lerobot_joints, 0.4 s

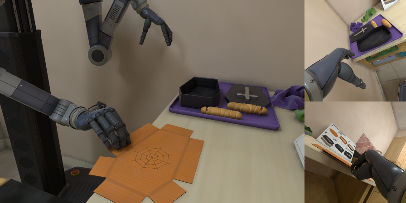R joints -24 -30 2 85 -119 -61 135, 381 -278 810, 75 -39 -53, 47 -24 85, 0, tips 15 38 123, 22 51 125, 4 52 124, -13 50 122, -27 49 109. L joints 0 12 7 138 3 -113 -5, 370 215 992, 0 0 -100, -100 0 0, 96, tips 15 12 123, 21 -106 124, 4 -106 125, -13 -107 122, -28 -104 102. Torso joints 609. Base. Camera 527 -710 1102, -16 91 -38, 98 18 2
{"right_j1.pos": -24.0, "right_j2.pos": -30.2, "right_j3.pos": 1.9, "right_j4.pos": 85.2, "right_j5.pos": -119.3, "right_j6.pos": -61.1, "right_j7.pos": 134.8, "right_grip.pos": 0, "right_thumb_x.pos": 15.5, "right_thumb_y.pos": 38.3, "right_thumb_z.pos": 123.4, "right_index_x.pos": 21.6, "right_index_y.pos": 50.7, "right_index_z.pos": 125.3, "right_middle_x.pos": 3.9, "right_middle_y.pos": 51.5, "right_middle_z.pos": 123.6, "right_ring_x.pos": -12.6, "right_ring_y.pos": 49.7, "right_ring_z.pos": 122.0, "right_little_x.pos": -27.3, "right_little_y.pos": 49.5, "right_little_z.pos": 109.0, "left_j1.pos": -0.1, "left_j2.pos": 11.7, "left_j3.pos": 7.1, "left_j4.pos": 137.7, "left_j5.pos": 3.2, "left_j6.pos": -112.6, "left_j7.pos": -5.1, "left_grip.pos": 100, "left_thumb_x.pos": 15.0, "left_thumb_y.pos": 12.0, "left_thumb_z.pos": 123.1, "left_index_x.pos": 21.1, "left_index_y.pos": -105.7, "left_index_z.pos": 124.2, "left_middle_x.pos": 4.0, "left_middle_y.pos": -106.2, "left_middle_z.pos": 125.3, "left_ring_x.pos": -12.6, "left_ring_y.pos": -106.9, "left_ring_z.pos": 121.6, "left_little_x.pos": -28.2, "left_little_y.pos": -104.4, "left_little_z.pos": 102.2, "t1.pos": 608.6, "forward.pos": 0.0, "left.pos": 0.0, "turn_left.pos": 0.0}

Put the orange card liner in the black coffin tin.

{"right_j1.pos": -15.8, "right_j2.pos": -33.6, "right_j3.pos": 1.1, "right_j4.pos": 98.7, "right_j5.pos": -104.6, "right_j6.pos": -43.6, "right_j7.pos": 117.9, "right_grip.pos": 1, "right_thumb_x.pos": 17.4, "right_thumb_y.pos": 57.6, "right_thumb_z.pos": 115.0, "right_index_x.pos": 19.3, "right_index_y.pos": 39.1, "right_index_z.pos": 120.2, "right_middle_x.pos": 4.1, "right_middle_y.pos": 49.8, "right_middle_z.pos": 122.6, "right_ring_x.pos": -11.7, "right_ring_y.pos": 44.8, "right_ring_z.pos": 119.9, "right_little_x.pos": -28.0, "right_little_y.pos": 50.2, "right_little_z.pos": 109.0, "left_j1.pos": -0.2, "left_j2.pos": 11.6, "left_j3.pos": 7.1, "left_j4.pos": 137.7, "left_j5.pos": 3.2, "left_j6.pos": -112.5, "left_j7.pos": -5.1, "left_grip.pos": 100, "left_thumb_x.pos": 15.0, "left_thumb_y.pos": 12.0, "left_thumb_z.pos": 123.1, "left_index_x.pos": 21.1, "left_index_y.pos": -105.7, "left_index_z.pos": 124.2, "left_middle_x.pos": 4.0, "left_middle_y.pos": -106.2, "left_middle_z.pos": 125.3, "left_ring_x.pos": -12.6, "left_ring_y.pos": -106.9, "left_ring_z.pos": 121.6, "left_little_x.pos": -28.2, "left_little_y.pos": -104.4, "left_little_z.pos": 102.2, "t1.pos": 608.8, "forward.pos": 0.0, "left.pos": 0.0, "turn_left.pos": 0.0}
